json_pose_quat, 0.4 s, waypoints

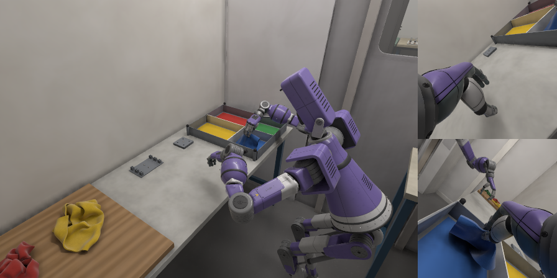R 572 -207 901, 15 42 -90, -5 91 41, 0, tips 15 38 125, 21 53 126, 4 51 126, -13 47 122. L 534 186 903, 15 -4 -99, -95 26 -15, 59, tips 14 -10 124, 21 -84 125, 4 -84 125, -13 -85 121. Base. Camera -105 1083 1760, 52 -67 -52, -80 -60 -2
{"right": {"position": [0.572, -0.207, 0.901], "rotation": [0.081, -0.009, 0.974, 0.213], "gripper": 0.000, "thumb": [0.015, 0.038, 0.125], "index": [0.021, 0.053, 0.126], "middle": [0.004, 0.051, 0.126], "ring": [-0.013, 0.047, 0.122]}, "left": {"position": [0.534, 0.186, 0.903], "rotation": [0.047, -0.605, 0.793, -0.061], "gripper": 0.059, "thumb": [0.014, -0.010, 0.124], "index": [0.021, -0.084, 0.125], "middle": [0.004, -0.084, 0.125], "ring": [-0.013, -0.085, 0.121]}, "base": [0.000, 0.000, 0.000]}

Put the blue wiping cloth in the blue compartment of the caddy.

{"right": {"position": [0.578, -0.233, 0.877], "rotation": [0.198, -0.022, 0.972, 0.126], "thumb": [0.017, 0.060, 0.117], "index": [0.020, 0.039, 0.121], "middle": [0.004, 0.045, 0.123]}, "left": {"thumb": [0.015, -0.010, 0.124], "index": [0.021, -0.083, 0.125], "middle": [0.004, -0.083, 0.125]}}
